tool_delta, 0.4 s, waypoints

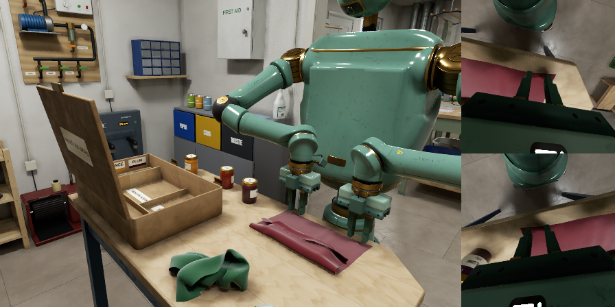R 204 416 795, 0 100 0, 68 0 -74, 25. L 330 416 655, -1 100 0, 68 0 -74, 25. Base. Camera 438, 0 30 95, 100 -1 0

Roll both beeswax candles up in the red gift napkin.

R500500508 L502499509 B500500500
